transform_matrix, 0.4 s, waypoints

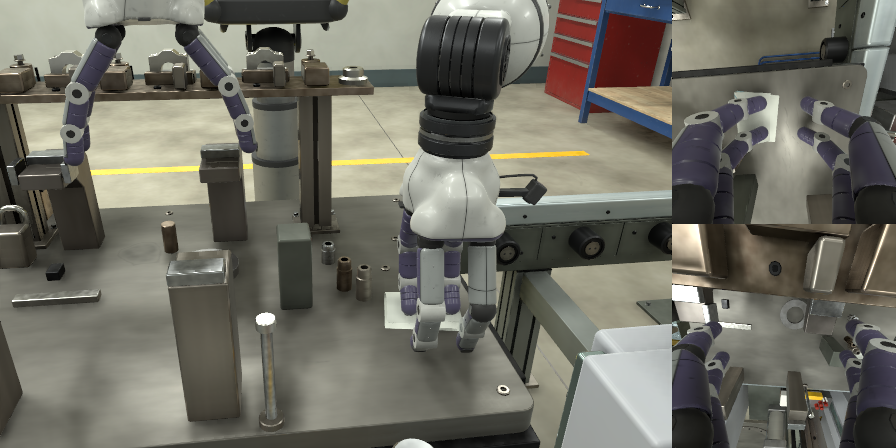R 720 -207 332, 0 0 -100, -7 100 0, 202, tips 29 -117 235, 29 116 235, -29 116 235, -29 -116 235. L 939 142 134, 0 0 -100, 99 -13 0, 54, tips 29 39 234, 29 -41 235, -29 -41 235, -29 38 234. Camera 1518 -96 572, -88 15 -44, 17 99 0
right matrix: -0.997 -0.073 -0.001 0.720 -0.073 0.997 0.001 -0.207 0.001 0.001 -1.000 0.332; gripper: 0.202; thumb: 0.029 -0.117 0.235; index: 0.029 0.116 0.235; middle: -0.029 0.116 0.235; ring: -0.029 -0.116 0.235
left matrix: 0.127 0.992 0.002 0.939 0.992 -0.127 0.002 0.142 0.003 0.002 -1.000 0.134; gripper: 0.054; thumb: 0.029 0.039 0.234; index: 0.029 -0.041 0.235; middle: -0.029 -0.041 0.235; ring: -0.029 0.038 0.234

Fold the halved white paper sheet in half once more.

right matrix: -0.997 -0.073 -0.001 0.720 -0.073 0.997 0.000 -0.207 0.001 0.000 -1.000 0.332
left matrix: 0.200 0.980 -0.001 0.930 0.980 -0.200 0.002 0.144 0.002 -0.001 -1.000 0.167; gripper: 0.048; thumb: 0.029 0.037 0.234; index: 0.029 -0.038 0.235; middle: -0.029 -0.037 0.235; ring: -0.029 0.037 0.234
